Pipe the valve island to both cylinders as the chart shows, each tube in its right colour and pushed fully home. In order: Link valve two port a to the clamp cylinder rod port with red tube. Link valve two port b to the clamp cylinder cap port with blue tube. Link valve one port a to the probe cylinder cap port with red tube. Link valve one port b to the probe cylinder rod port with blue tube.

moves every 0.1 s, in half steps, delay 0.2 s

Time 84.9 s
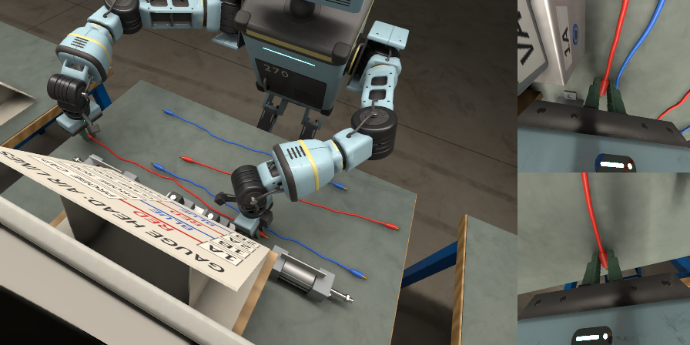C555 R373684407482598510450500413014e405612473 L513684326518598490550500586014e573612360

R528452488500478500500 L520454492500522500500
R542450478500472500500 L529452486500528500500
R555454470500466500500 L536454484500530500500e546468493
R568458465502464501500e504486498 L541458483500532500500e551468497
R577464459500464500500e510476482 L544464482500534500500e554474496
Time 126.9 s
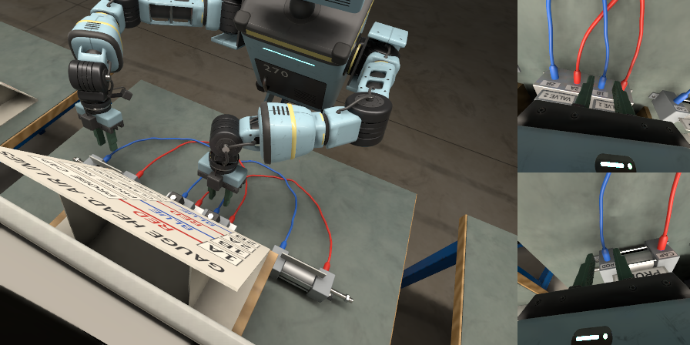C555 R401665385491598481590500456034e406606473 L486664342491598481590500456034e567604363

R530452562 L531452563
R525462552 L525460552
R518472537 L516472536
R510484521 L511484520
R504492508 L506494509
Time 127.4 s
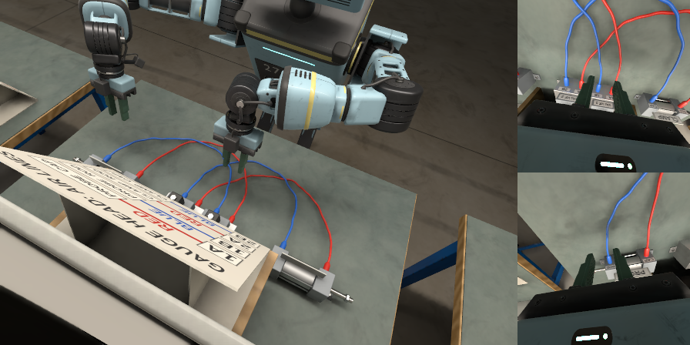C555 R409651402490598481590500456034e404602489 L494650359490598481590501456034e576593363

R503498502 L502498504
hold
hold
hold
hold
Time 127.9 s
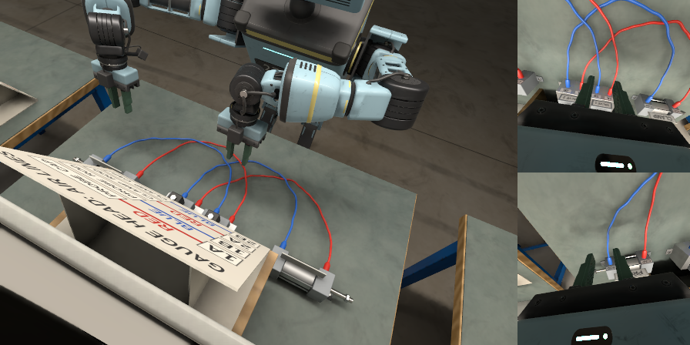C555 R411648405491598481590500456034e404602492 L496648362491598482590500456034e577591363

hold
hold
hold
hold
hold
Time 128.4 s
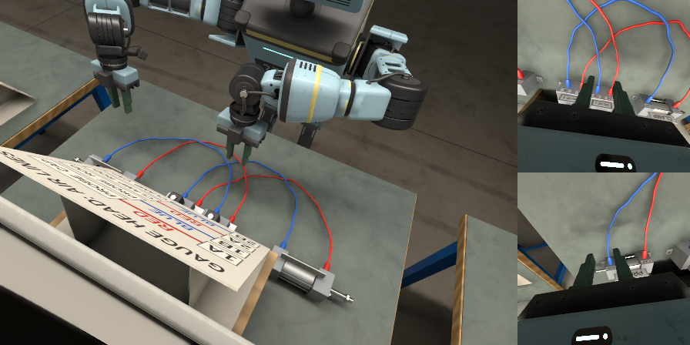C555 R411648405491598481590500456034e404602491 L496648362491598482590500456034e577591363

hold
hold
hold
hold
hold
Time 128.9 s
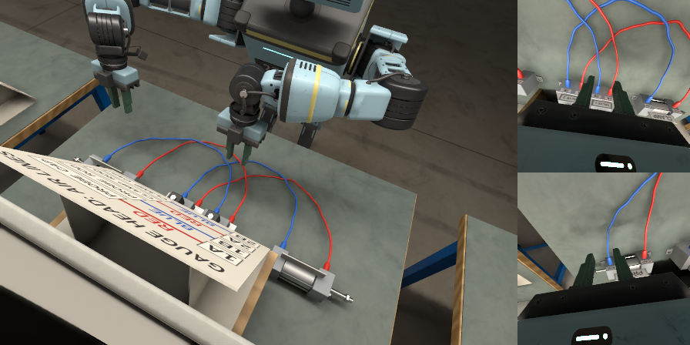C555 R411648405491598481590500456034e404602491 L496648362491598482590500456034e577591363

done
